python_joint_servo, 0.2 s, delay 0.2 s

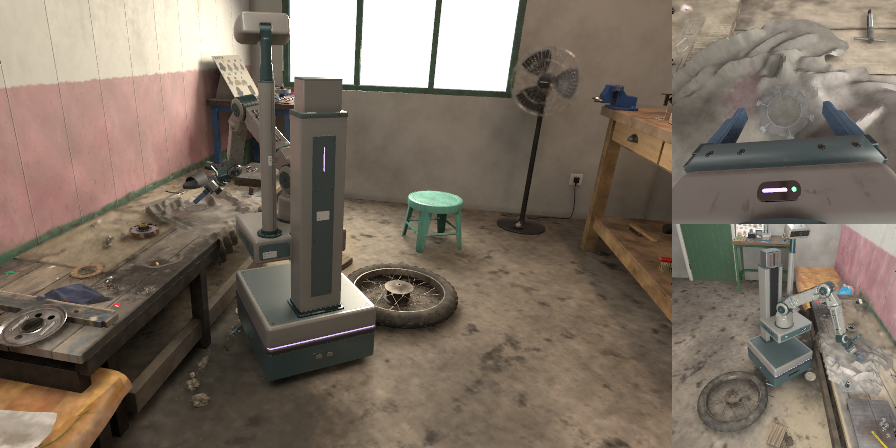R joints -24 48 -9 106 108 39 39, 615 286 56, 35 65 -68, 88 -47 0, 110. Torso joints 143. Base. Camera -1602 586 750, 85 -39 -35, -40 -91 3
arm.servo_j([-0.410, 0.837, -0.162, 1.841, 1.881, 0.676, 0.681])
arm.gripper.move(0.110)
torso.move(0.143)
base.move(0.000, 0.000, 0.000)

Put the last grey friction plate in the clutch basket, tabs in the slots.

arm.servo_j([-0.421, 0.913, -0.144, 1.774, 1.923, 0.670, 0.654])
